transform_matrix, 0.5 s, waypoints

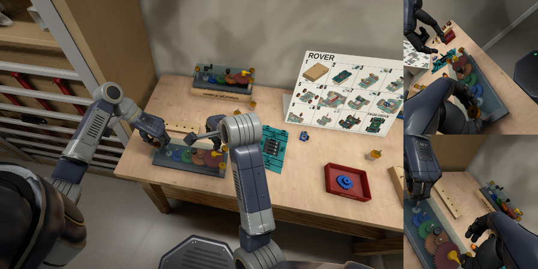R 440 47 164, 0 0 -100, 91 42 0, 29, tips 15 25 124, 24 69 125, 6 69 125, -10 40 66, -22 39 60. L 437 258 83, 0 0 -100, 0 100 0, 24, tips 16 -26 125, 24 -64 125, 6 -65 125, -10 -43 56, -22 -42 51. Base. Head 12 55. Camera 104 17 685, 56 12 -82, 21 -98 0
right matrix: -0.421 0.907 -0.001 0.440 0.907 0.421 -0.001 0.047 0.000 -0.001 -1.000 0.164; gripper: 0.029; thumb: 0.015 0.025 0.124; index: 0.024 0.069 0.125; middle: 0.006 0.069 0.125; ring: -0.010 0.040 0.066; little: -0.022 0.039 0.060
left matrix: -1.000 0.003 0.002 0.437 0.003 1.000 0.000 0.258 -0.002 0.000 -1.000 0.083; gripper: 0.024; thumb: 0.016 -0.026 0.125; index: 0.024 -0.064 0.125; middle: 0.006 -0.065 0.125; ring: -0.010 -0.043 0.056; little: -0.022 -0.042 0.051
base: 0.000 0.000 0.000
head: 0.209 0.961

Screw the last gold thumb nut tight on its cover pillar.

right matrix: -0.421 0.907 -0.001 0.440 0.907 0.421 0.000 0.048 0.000 -0.001 -1.000 0.164; thumb: 0.015 0.024 0.124; index: 0.023 0.069 0.125
left matrix: -1.000 -0.006 0.000 0.437 -0.006 1.000 0.002 0.258 0.000 0.002 -1.000 0.083; gripper: 0.029; thumb: 0.016 -0.024 0.125; index: 0.024 -0.068 0.125; middle: 0.006 -0.069 0.125; ring: -0.010 -0.040 0.062; little: -0.021 -0.039 0.056
head: 0.208 0.959
